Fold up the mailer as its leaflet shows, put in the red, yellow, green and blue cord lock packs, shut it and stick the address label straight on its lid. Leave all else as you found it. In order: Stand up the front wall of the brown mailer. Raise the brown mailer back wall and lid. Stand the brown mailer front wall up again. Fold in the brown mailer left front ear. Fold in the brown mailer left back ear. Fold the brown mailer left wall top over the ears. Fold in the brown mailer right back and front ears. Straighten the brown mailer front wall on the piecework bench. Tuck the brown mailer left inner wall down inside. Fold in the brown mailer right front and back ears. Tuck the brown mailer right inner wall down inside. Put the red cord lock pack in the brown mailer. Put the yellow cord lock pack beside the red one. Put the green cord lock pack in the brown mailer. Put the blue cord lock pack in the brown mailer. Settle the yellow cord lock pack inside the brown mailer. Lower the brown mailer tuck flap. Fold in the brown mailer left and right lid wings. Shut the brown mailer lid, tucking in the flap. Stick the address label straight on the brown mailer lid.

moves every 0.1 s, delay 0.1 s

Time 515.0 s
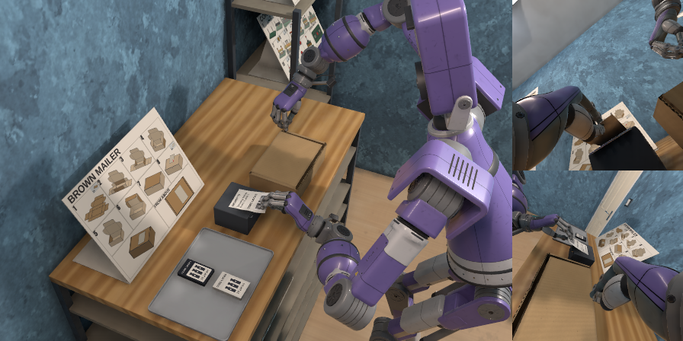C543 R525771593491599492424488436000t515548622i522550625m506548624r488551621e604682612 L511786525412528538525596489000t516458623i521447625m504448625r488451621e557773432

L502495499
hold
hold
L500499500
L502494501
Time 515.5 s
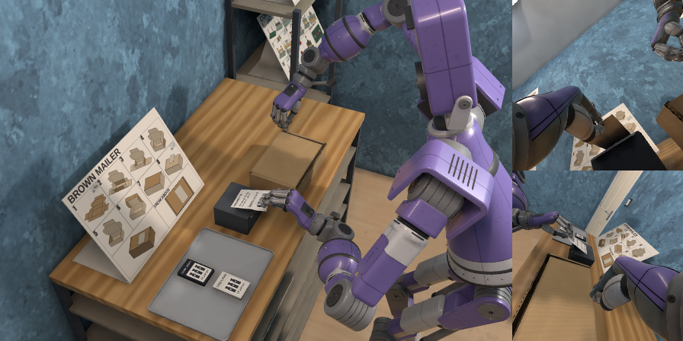C543 R525771593491599492424488436000t515548622i522550625m506548624r488551621e604682612 L512783525412528538525596489000t516458623i521447625m504448625r488451621e557773431

L503488502
L503484504e495496500
L504483506
L505484508
L506486510
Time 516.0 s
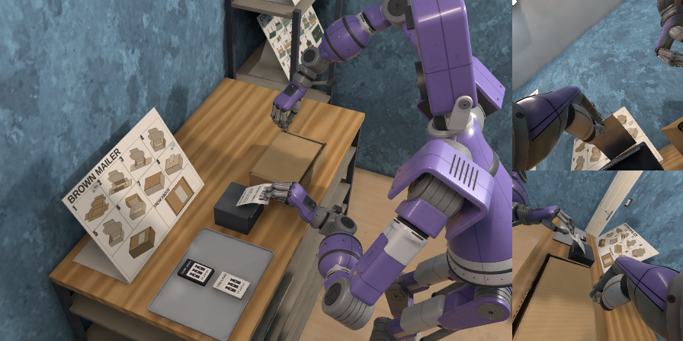C543 R525771593491599492424488436000t515548622i522550625m506548624r488551621e604682612 L513777526412528538525596489000t516458623i521447625m504448625r488451621e556772431

L504492507
hold
L500500500
hold
L501500502t500487495i499508497m500504498
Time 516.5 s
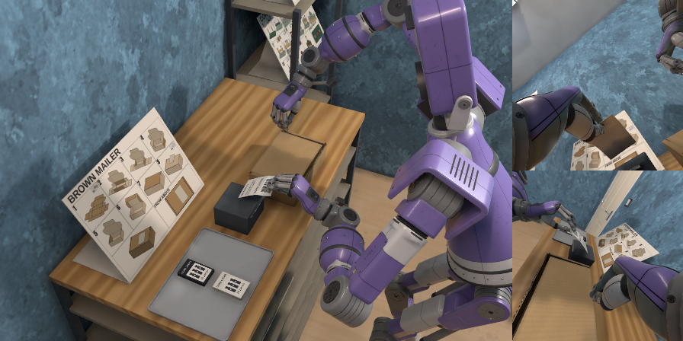C543 R525772593491599492424488436000t515548622i522550625m506548624r488551621e604682612 L515773529412528538525596489000t516458623i521447625m504448625r488451621e555773433

L505501510500501501500
L510502519501501502500
L513502524501501502500e501512523
L514502525501502502500
L513501523501502503500
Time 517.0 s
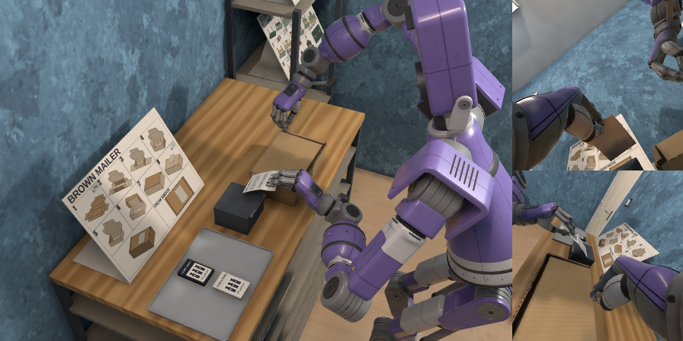C543 R525772593491599492424488436000t515548622i522550625m506548624r488551621e604682612 L519774536412525540523597489000t515458623i520447625m504448625r488451621e556776440

L513502523501502503500
L512503522501502502500
L511503523501502502500
L511503523501501502500e502506524
L511503523501501502500
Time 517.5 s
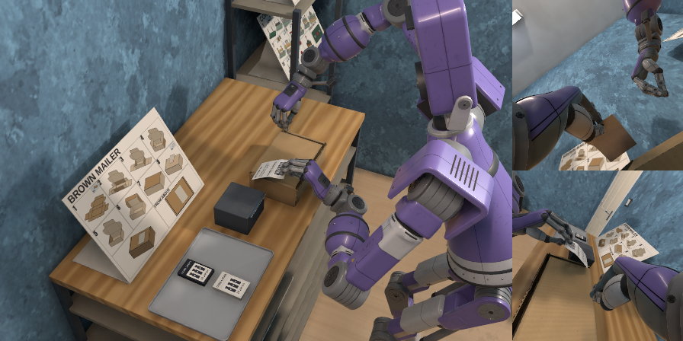C543 R525771593491599492424488436000t515548622i522550625m506548624r488551621e604682612 L525775549412520543518598491000t515458623i520447625m504448625r488451621e558782452

L511503523501501501500
L510502523501501501500
L511502524501501501500
L511502523501502501500
L511502522
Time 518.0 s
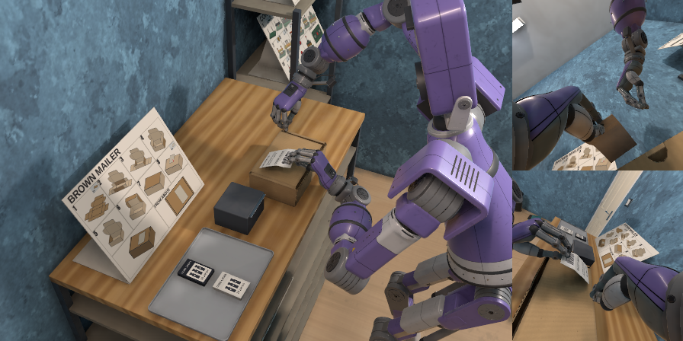C543 R525771593491599492424488436000t515548622i522550625m506548624r488551621e604682612 L530776561412517544515599492000t515458623i520447625m504448625r488451621e561785465

L510502522500501502500
L510502522e505500524
L510502523
L511502522
L511502520
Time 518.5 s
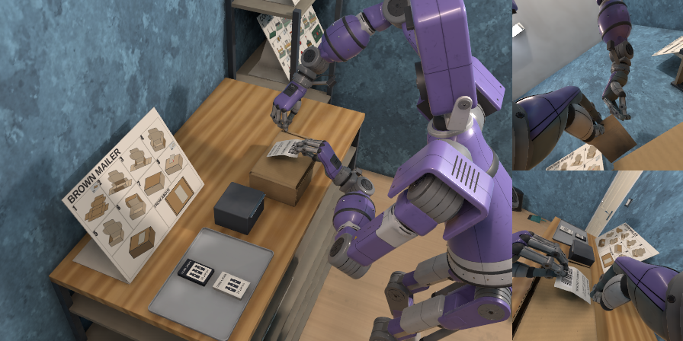C543 R525772593491599492424488436000t515548622i522550625m506548624r488551621e604682612 L537777575412514546512599493000t515458623i520447625m504448625r488451621e565786478

L507502512
hold
L500500500
hold
hold
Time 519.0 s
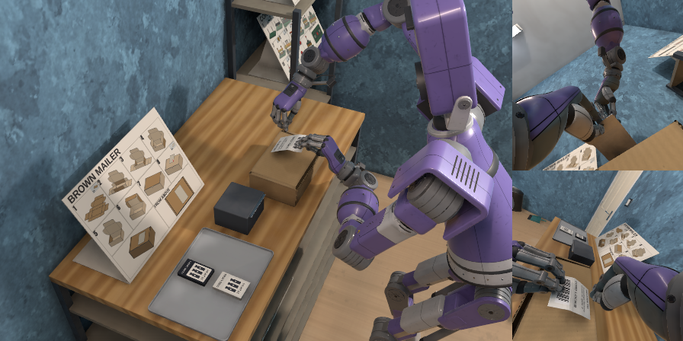C543 R525771593491599492424488436000t515548622i522550625m506548624r488551621e604682612 L540778580412514546512599493000t515458623i520447625m504448625r488451621e568786483

L499502499498500501500
L498504498496500502500
L498504498497500502500
L499504499
L500505500
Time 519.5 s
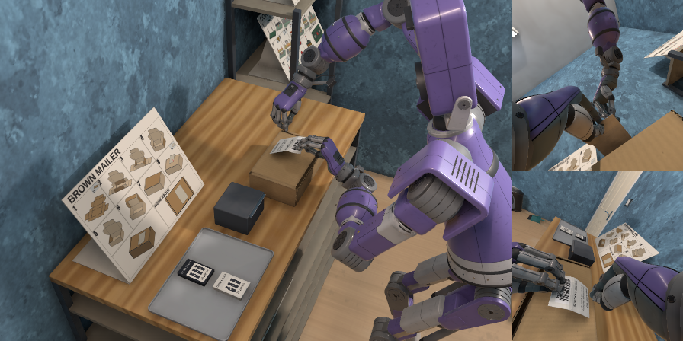C543 R525771593491599492424488436000t515548622i522550625m506548624r488551621e604682612 L539779580412514545510599489000t515458623i520447625m504448625r488451621e567786482

L500505501
L501504500
L501504499
hold
hold
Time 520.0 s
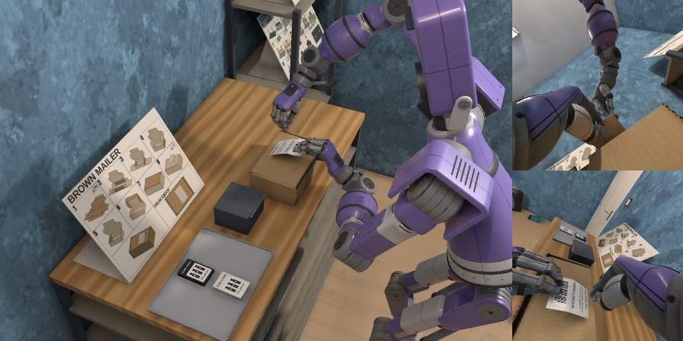C543 R525772593491599492424488436000t515548622i522550625m506548624r488551621e604682612 L539781580412514545510599489000t515458623i520447625m504448625r488451621e568786482

hold
L501501500498500497500
L501503499496500493500
L501503499495500492500
L501503499496500492500t500488496m500504499
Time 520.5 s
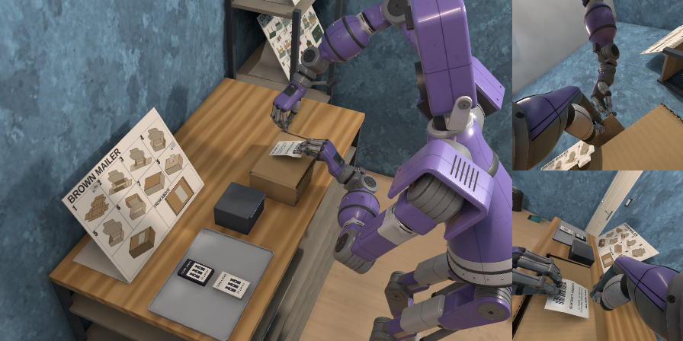C543 R525771593491599492424488436000t515548622i522550625m506548624r488551621e604682612 L540783579413522545517597485000t515458623i520447625m504448625r488451621e568787481

L501503499496500492500
L501504499496500492500e500501497
L500503499496500492500
L500502499496500492500
L501503500496500492500
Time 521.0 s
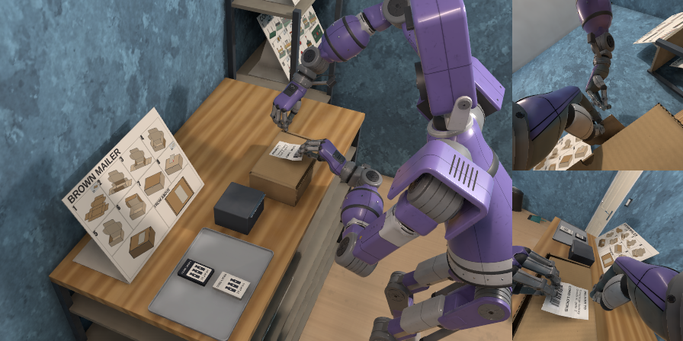C543 R525772593491599492424488436000t515548622i522550625m506548624r488551621e604683612 L540785579418538543532592477000t515458624i520447625m504448626r488451621e569788479

L501503500496500493500
L501501500498500495500
hold
L500500500500500500500
hold
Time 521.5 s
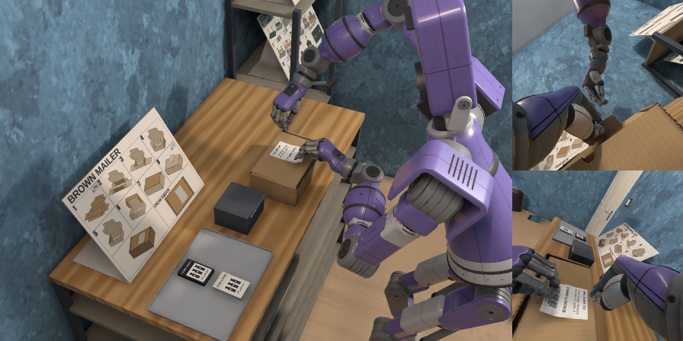C543 R525772593491599492424488436000t515548622i522550625m506548624r488551621e604683612 L541786579422547541540588474000t515458624i520447625m504448626r488451621e570788479

hold
R498508499500496500500e497510504 L501500501500499500500
R496515499501491499500
R496518499501490499500e490520504 L501501502500499500500
R497518498501490499500e492523505 L500501501500499500500
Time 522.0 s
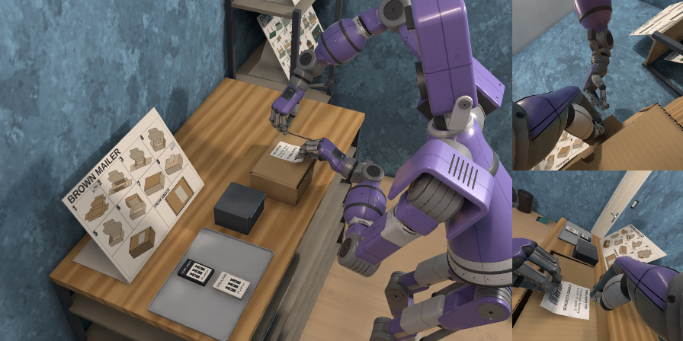C543 R524776593493599492430489429000t515548622i522550625m506548624r488551621e602686613 L541786579421547540540588474000t515458624i520447625m504448626r488451621e571788479

R497518499501490499500 L500500501500498500500
R497516498501490499500e491521502 L500500502
R497508498501494500500
hold
R500500500
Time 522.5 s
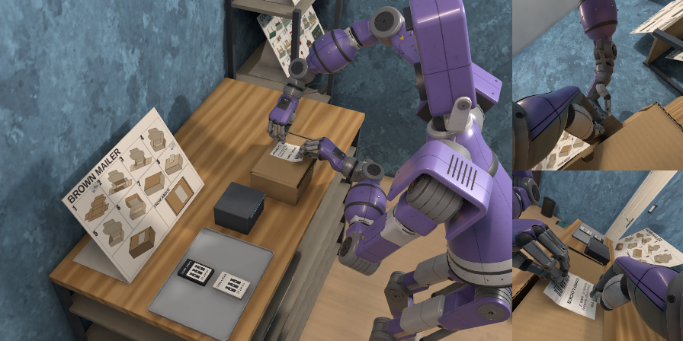C543 R523783592495600493441492420000t515548622i522550625m506548624r488551621e598697614 L541786580421547538540588475000t515458624i520447625m504447626r487450621e572789481

hold
hold
R500501496502499497500t505528482i497479489m499492495r500502500e499504501
R500502491505497494500t503510494i499494496m499502499r499509501e497508501
R500502490506496493500t501486502i500513501m499514501r500511500e495510500
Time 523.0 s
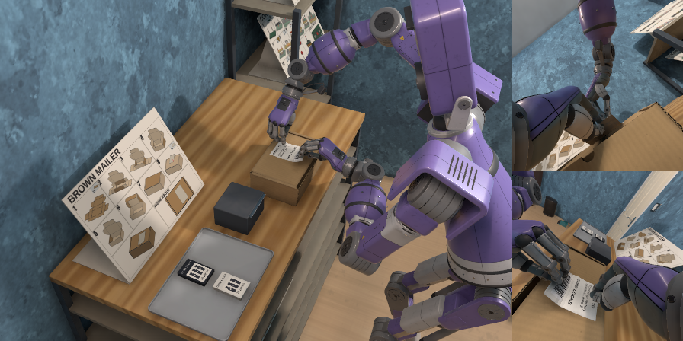C543 R523783591497600494442493419000t515548621i522551626m505548624r488551621e598697615 L541786580420547538540588475000t515458624i520447625m504447626r488451621e572788481

R500502490506496492500t500477503i499513499m499519501r500514500e494512500
R500501490506496492500i499514500m499515502e494515500 Lt500489495m501505497r500501500e501501500
R499501491506496493500m500509501r500507500e494517499
R499503490506496493500e494522500 Le499499500
R499503491506497494500m500502500e494525500
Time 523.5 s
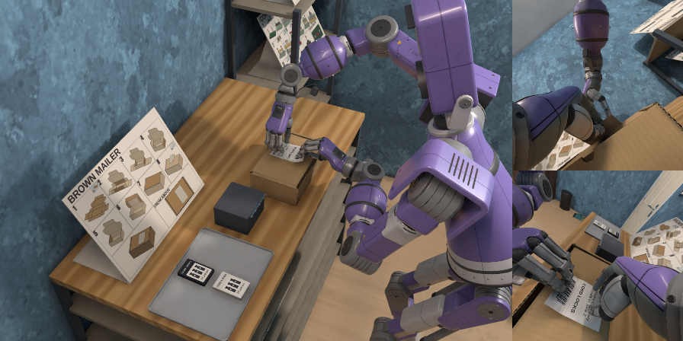C543 R524784586512599506448511415026t515526624i521567625m504567625r488568622e595705614 L541786580420547538540588475000t515458623i520447625m504448625r487451621e572788481

R501506496504498496500e497521501
R500503500 L500498500t500488496r501502499
R500507500
R500507500
hold
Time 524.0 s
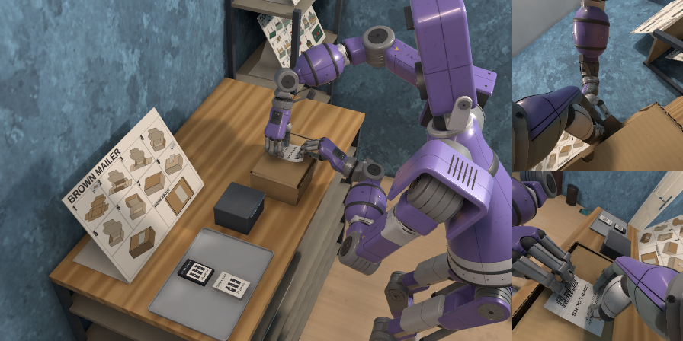C543 R524787584517598512452519414029t515525624i521569625m504569625r488569622e593713614 L541786580421547538540588475000t515458624i520448625m504448625r488452621e572788481

Li500508497r499500500
hold
hold
R500502500 L500498499t500494498i500504499m500503499r501500500
R500503500e500505500 L501497499t499500500i499500500m500501500r501500500
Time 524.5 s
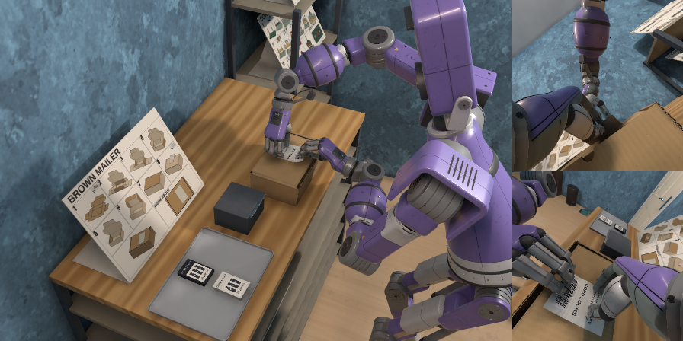C543 R524787584517598512452519414028t515525624i521568625m504568625r488569622e593713614 L541786580421547538540588475000t515459624i521448625m504448625r487452621e572788481

L504497498t500501500i499499500m500499500r500499500
Rm500502501 L508498497t500501500i500498500m500498500r500498500
Ri499502500 L511499495t500502500i500497500m500497500r500497500
L513498494t500502500i500497500m500497500r500497500
Rm500504502 L514497493t500503499i500497500m500497500r500496500
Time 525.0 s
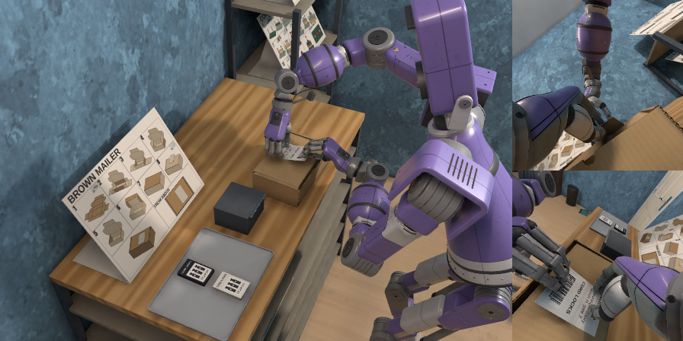C543 R524788584517598512452518414027t515525624i521568625m504566624r488569622e593714614 L544785578420547538540588475002t515462625i521445625m504445625r488449621e573789480

Rm499505502 L513495493
Rm499506502 L509496496
Rm499506502 Lt501500499m500499500
hold
Ri501501501m500506503
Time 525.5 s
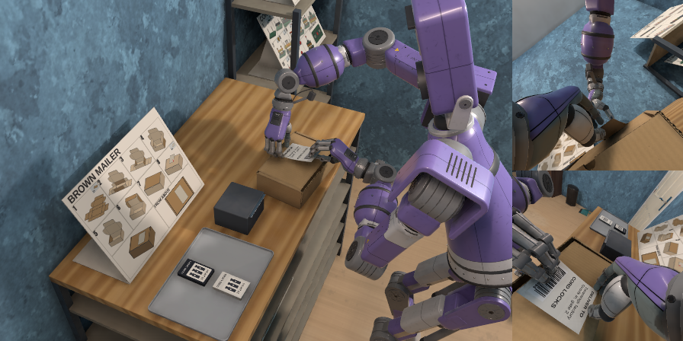C543 R524788584517598512452518414028t515525624i520569625m504567624r488569622e593714614 L549784576421547538540588475007t515465623i521442625m504443625r488446621e575790478

Rm500507503
L500500500t500499501
R500502500m499508502
R500499500
R500497500
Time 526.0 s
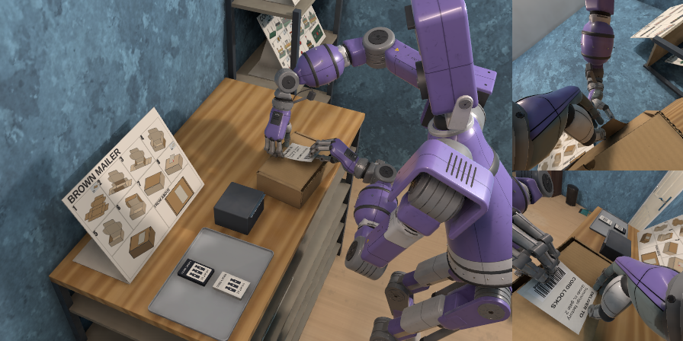C543 R524787584517598512452519414029t515525624i521569626m504568625r488569622e593714615 L549784576420547538540588475007t515464624i521442625m504442625r488446621e576790478

R501496500i500499499m500506502
R503496501500501499500m500502501
R506497503500502499500m501496499
R508498504500503500500m501494498
R510499504500503500500
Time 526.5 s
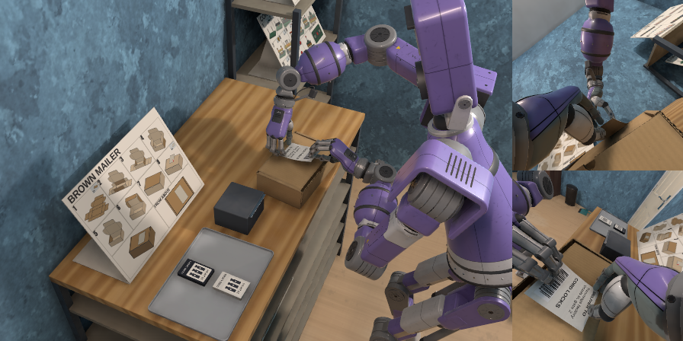C543 R526785585518598512450519415030t515525624i521569625m504572626r488569622e595713615 L549784576421547538540588475007t515464624i521442625m504442625r488446621e576790478

R511500504500503500500
R511500504500503500500 Lt500500499
R510499504500503500500
R510499504500503500500
R510500504500503500500 Lt499500500
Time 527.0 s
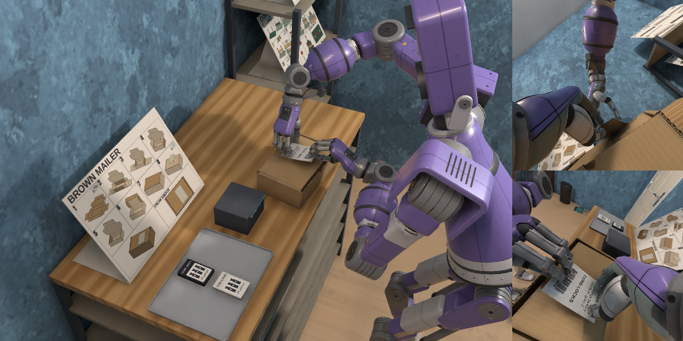C543 R532785587518598511445519418029t515525624i521569625m504569625r488569622e601711619 L549784576421547538540588475007t515464623i521442625m504442625r488446621e575790478

R510500504500503500500
R508501503
R504503501500501500500
R501504501
R500505501
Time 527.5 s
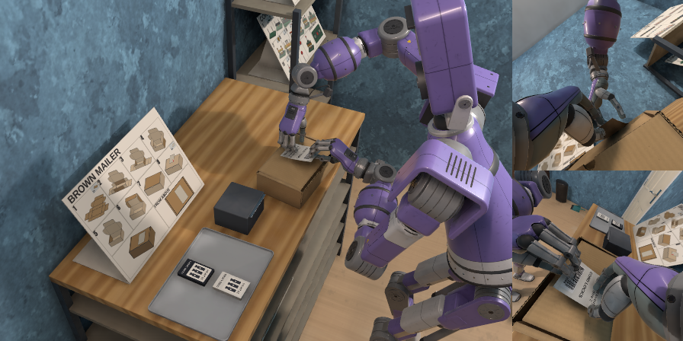C543 R535786589518598510442519421029t515525624i521569625m504569625r488569622e605710622 L549784576421547538540588475007t514464623i521442625m504442625r488446621e575790478

R499505501 Lt500500501
R499504500
R500503500
R501503500e501505501 Lt501500500
R501504501m499501501
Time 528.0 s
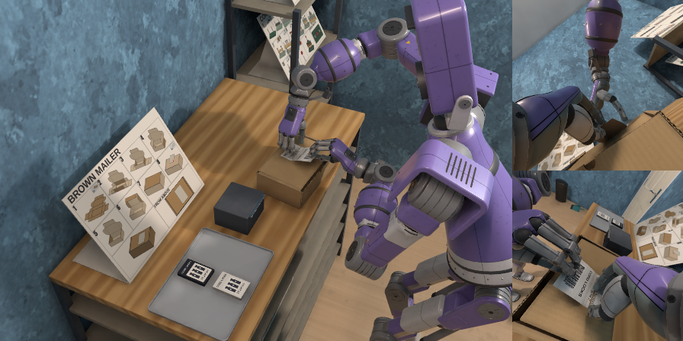C543 R535787589518598510442519421028t515525624i521569625m504568625r488569622e605710622 L549784576421547538540588475007t514464624i521442625m504442625r488446621e576790478

R501505501
hold
Rm499503502
R501505502i500501501
hold
Rm500504503 Lt500499499
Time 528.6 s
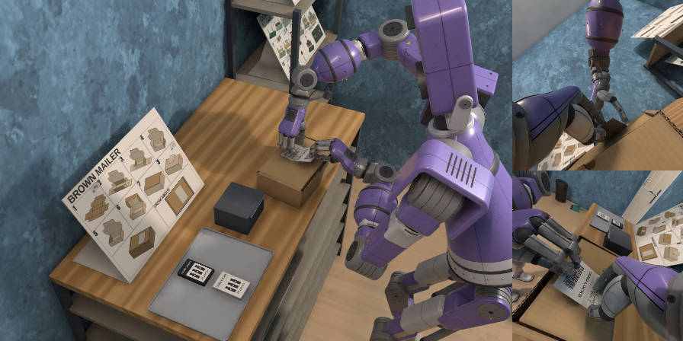C543 R535788589517598510442518420027t515525624i521568625m504567624r488569621e605712622 L549784575420547538540588475007t515464624i521442625m504442625r488446621e576790478

hold
Rm500505502
Ri500502500m500506502
Rm500506503
Rm500506503 L500500500499500498500
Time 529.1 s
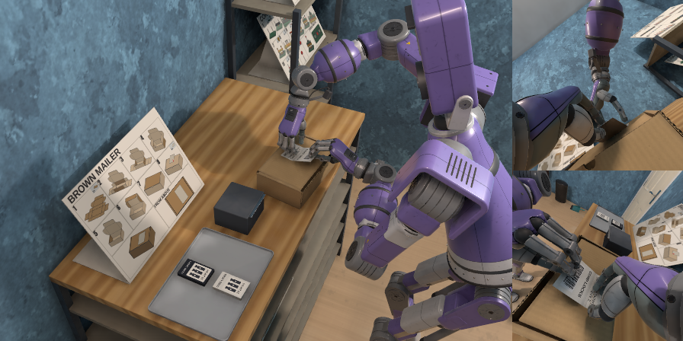C543 R535788589517598510442518420027t515525624i521568625m504567624r488569622e605712622 L549784576420547538540588475007t515464623i521442625m504442625r488446621e575790478

Rm500507503 L499500500497500495500
L499500500495500493500e500501503
L499500500495500492500
Ri499502501m499508504 L499500501495500493500
L499500501495500493500
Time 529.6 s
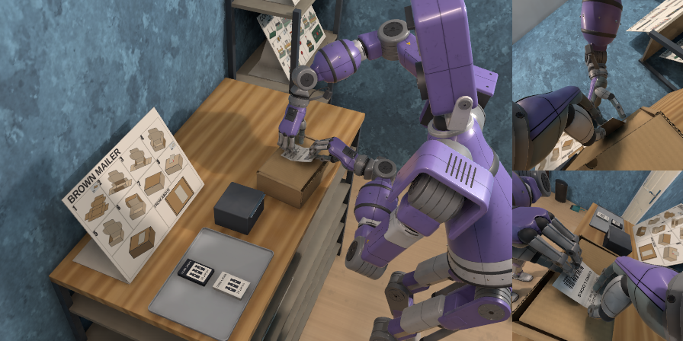C543 R535788589517598510442518421028t515525624i521569625m504567624r488569622e605712622 L549784575425557535548582470006t516464623i521442625m504442625r488446621e576790479

Rm499508504 L499500500495500492500t499500501
Rm499509503 L499500500495500492500t499501501
L499500501495500492500
L498500501495500492500
L498501500495499493500
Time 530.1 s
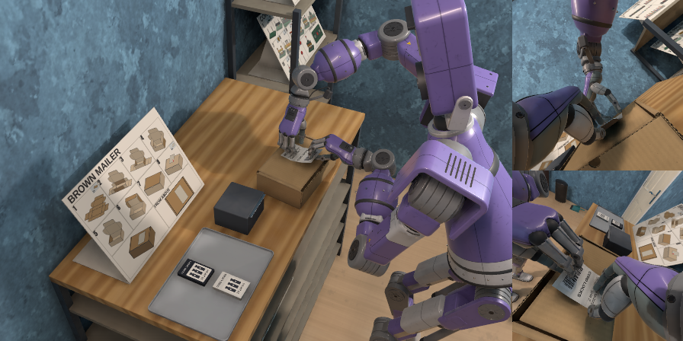C543 R535787589517598510442518421028t515525624i520569626m504568625r488569622e606712622 L549785575435570529560571463007t515464624i521442625m504442625r488446621e578790481

Rm500510503 L499500500495500493500m500499500r500498500
L499500501495500492500t500501500i500499500r500495500e497497508
Ri501501499 L499501501495500492500m500499500r500495501
L498500501495500492500i500499500m500499500e493495509
L498500501495500492500i500499500e490494509
